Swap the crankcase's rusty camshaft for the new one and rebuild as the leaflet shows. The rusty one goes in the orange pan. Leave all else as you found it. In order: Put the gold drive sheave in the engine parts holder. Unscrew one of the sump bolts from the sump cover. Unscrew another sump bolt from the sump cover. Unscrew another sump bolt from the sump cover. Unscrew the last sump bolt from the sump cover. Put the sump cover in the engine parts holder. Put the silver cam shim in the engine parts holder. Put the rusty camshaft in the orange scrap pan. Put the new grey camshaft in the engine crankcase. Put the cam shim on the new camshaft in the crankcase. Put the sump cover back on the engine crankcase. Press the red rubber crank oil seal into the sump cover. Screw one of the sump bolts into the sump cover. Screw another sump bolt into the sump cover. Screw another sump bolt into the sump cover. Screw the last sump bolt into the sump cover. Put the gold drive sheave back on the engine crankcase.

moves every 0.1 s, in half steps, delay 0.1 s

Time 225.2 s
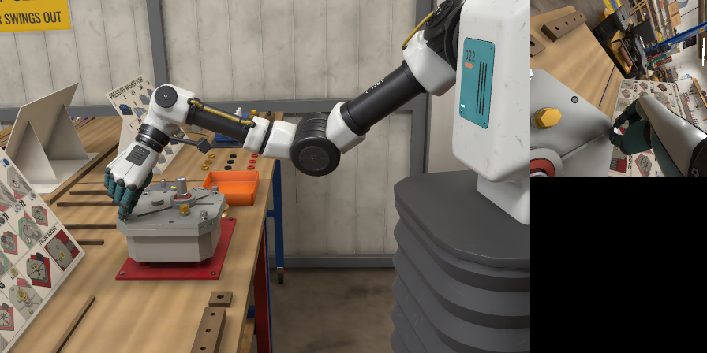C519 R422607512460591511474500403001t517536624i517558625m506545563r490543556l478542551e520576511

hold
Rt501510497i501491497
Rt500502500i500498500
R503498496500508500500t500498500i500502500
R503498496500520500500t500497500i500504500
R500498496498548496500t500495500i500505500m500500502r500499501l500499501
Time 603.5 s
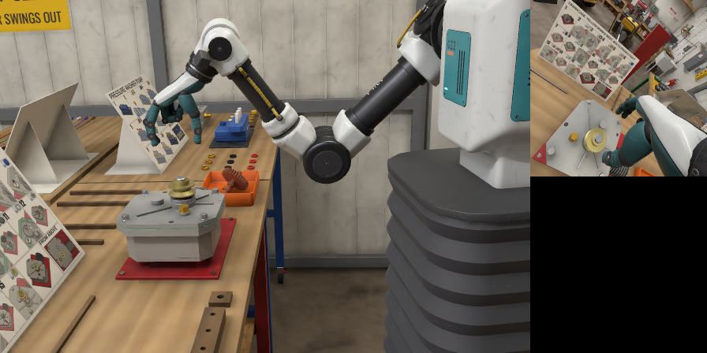C519 R448575529500600499400500508072t515503625i524590625m506590625r490540566l479539559e525585522

done
